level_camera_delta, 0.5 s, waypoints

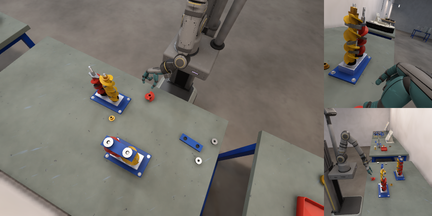R -22 633 428, -29 86 -42, -82 0 57, 26, tips 12 12 104, 13 66 105, 6 37 62. Base. Camera 1502, 7 90 42, 100 -8 0

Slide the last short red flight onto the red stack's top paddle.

R533545505500520500501t500500500i500500500m500500500 B500500500
